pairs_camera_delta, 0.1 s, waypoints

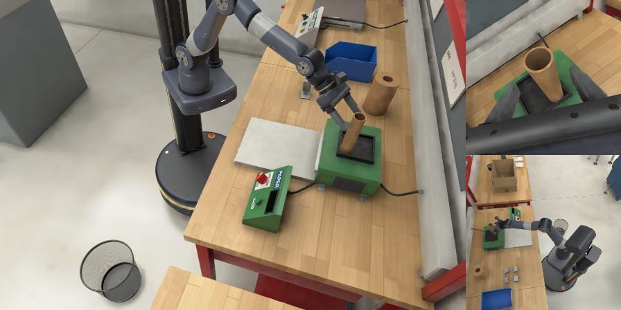R 376 -115 996, 62 78 13, -64 59 -49, 79. Camera 1831, 1 -64 -77

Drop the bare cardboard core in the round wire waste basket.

position x=+24 y=+30 z=+4 rotation rx=-0.3 ry=+0.0 rz=+0.0 grip=-8
